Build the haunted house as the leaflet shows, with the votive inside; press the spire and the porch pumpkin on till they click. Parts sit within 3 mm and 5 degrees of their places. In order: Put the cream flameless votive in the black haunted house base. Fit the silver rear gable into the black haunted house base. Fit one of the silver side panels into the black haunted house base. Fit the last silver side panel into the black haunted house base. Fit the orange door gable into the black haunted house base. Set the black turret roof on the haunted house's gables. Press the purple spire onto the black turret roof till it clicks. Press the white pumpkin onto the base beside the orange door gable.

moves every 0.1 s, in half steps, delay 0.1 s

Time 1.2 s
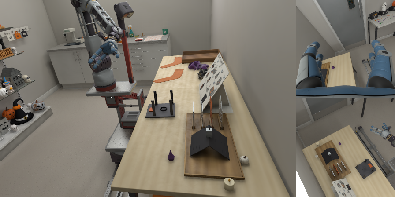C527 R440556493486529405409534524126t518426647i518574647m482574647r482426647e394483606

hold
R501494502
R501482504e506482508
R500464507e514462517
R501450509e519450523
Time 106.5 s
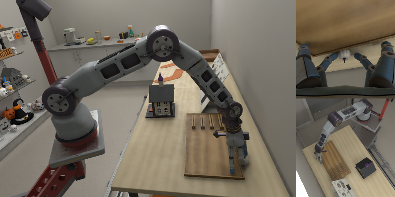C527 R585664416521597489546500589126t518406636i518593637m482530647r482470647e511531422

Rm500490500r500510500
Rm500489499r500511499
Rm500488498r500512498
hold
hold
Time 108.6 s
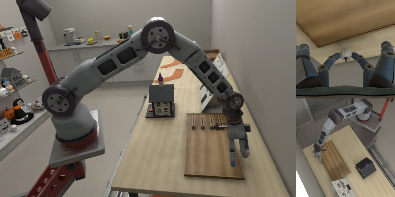C527 R585654416521597489545500589126t518405635i518593637m482523649r482477649e508524422

R461452525500498500500
R432454545500494500500
R408460562500492500500
R400470569500492500500
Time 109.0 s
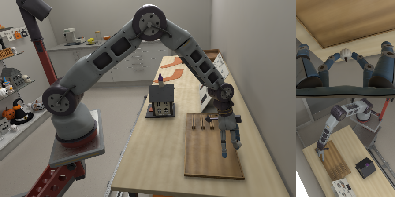C527 R575645423522597490543500590126t518405635i518593637m482523649r482477649e502513424

R397476570499492502500
R395476569501492503500
R394476571501492503500
R396476572500492500500
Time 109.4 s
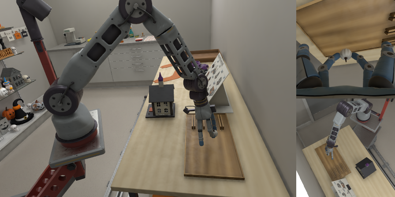C527 R553639437522597491538500593126t518405635i518593637m482523649r482477649e491500433

R399478575500492500500
R401478576501492503500
R403478580501492503500
R404478582500492500500
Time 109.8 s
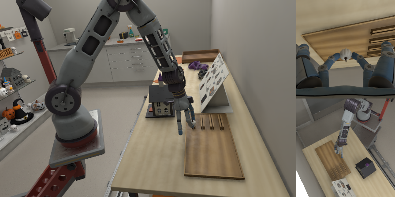C527 R532634453523597492532500595126t518405635i518593637m482523649r482477649e480490442

R407478586500490500500
R411478588501490503500
R414476589501492503500
R416478595502492501500
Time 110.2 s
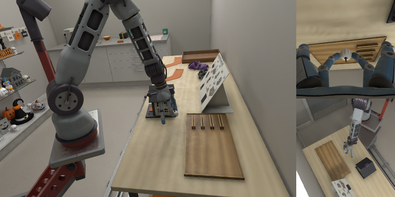C527 R513629470523597493526500597126t518405635i518593637m482523649r482477649e467483452

R418478596502492501500
R423478598502492501500
R424478601499492502500
R427480604499492502500
